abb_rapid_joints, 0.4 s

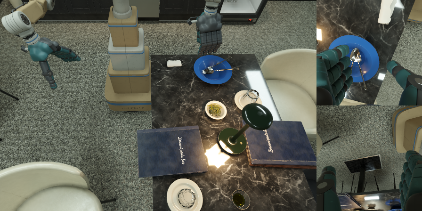R joints 16 23 94 41 -101 -155, 499 -271 894, 9 30 -95, -97 25 -1, 156, tips 0 -96 181, 43 93 184, 14 93 184, -14 93 184, -43 93 184. L joints -14 59 116 53 -85 32, 332 477 911, 10 3 -99, -97 -23 -11, 86, tips 0 56 181, 43 -56 184, 14 -56 184, -14 -56 184, -43 -56 184. Torso joints 629. Camera 1159 179 1630, -51 4 -86, 3 100 2
T_ROB_R: MoveAbsJ [16.2,23.2,93.9,41.1,-100.7,-154.6], vmax, fine, tool0;
T_ROB_R: g_MoveTo 156.4;
T_ROB_R: Set_thumb [0.0,-95.9,180.6];
T_ROB_R: Set_index [42.7,92.9,183.6];
T_ROB_R: Set_middle [14.2,92.9,183.6];
T_ROB_R: Set_ring [-14.2,92.9,183.6];
T_ROB_R: Set_little [-42.7,92.9,183.6];
T_ROB_L: MoveAbsJ [-13.9,58.8,116.3,53.0,-85.4,31.7], vmax, fine, tool0;
T_ROB_L: g_MoveTo 86.1;
T_ROB_L: Set_thumb [0.0,56.1,181.1];
T_ROB_L: Set_index [42.7,-55.7,184.0];
T_ROB_L: Set_middle [14.2,-55.7,184.0];
T_ROB_L: Set_ring [-14.2,-55.7,184.0];
T_ROB_L: Set_little [-42.7,-55.7,184.0];
Set_torso [629.2];

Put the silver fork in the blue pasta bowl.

T_ROB_R: MoveAbsJ [16.3,23.1,93.7,41.0,-100.6,-154.7], vmax, fine, tool0;
T_ROB_R: Set_thumb [0.0,-95.8,180.6];
T_ROB_R: Set_index [42.7,92.8,183.7];
T_ROB_R: Set_middle [14.2,92.8,183.7];
T_ROB_R: Set_ring [-14.2,92.8,183.7];
T_ROB_R: Set_little [-42.7,92.8,183.7];
T_ROB_L: MoveAbsJ [-30.6,76.3,131.7,54.3,-67.2,44.2], vmax, fine, tool0;
T_ROB_L: g_MoveTo 138.8;
T_ROB_L: Set_thumb [0.0,85.8,181.0];
T_ROB_L: Set_index [42.7,-83.3,183.7];
T_ROB_L: Set_middle [14.2,-83.3,183.7];
T_ROB_L: Set_ring [-14.2,-83.3,183.7];
T_ROB_L: Set_little [-42.7,-83.3,183.7];
